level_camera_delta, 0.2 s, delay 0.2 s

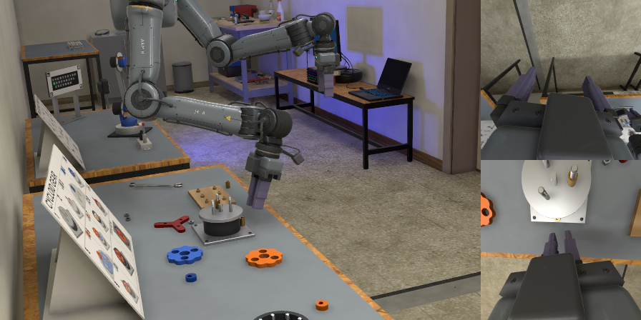R 0 580 1562, -29 94 -17, -50 0 87, 18. L 246 399 2061, 0 100 0, 6 0 -100, 94. Base. Camera 1488, -2 28 96, 100 7 0

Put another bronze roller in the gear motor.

R484522484500524500504 L500500500 B500500500
